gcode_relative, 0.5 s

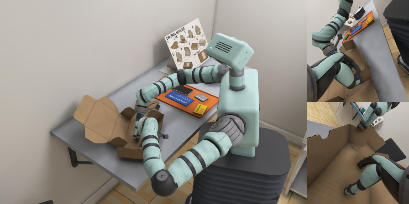R 487 10 15, 1 1 -100, 7 100 1, 69, tips 13 -1 105, 17 81 105, 4 80 106. L 397 112 74, 0 0 -100, -19 98 0, 0, tips 12 -36 90, 16 -42 91, 6 -38 52. Base. Camera 133 1171 1098, 19 -79 -59, -97 -24 0

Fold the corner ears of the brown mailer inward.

T1 G91 G1 X0.0 Y0.3 Z0.0 A0.0 B0.0 C0.0 S50.6
T1 M100 (thumb) -0.4 19.3 1.0
T1 M100 (index) 0.0 -11.9 0.9
T1 M100 (middle) -0.4 -11.8 -1.7
T2 G91 G1 X44.9 Y4.9 Z5.6 A0.0 B-0.3 C0.4 S0.3
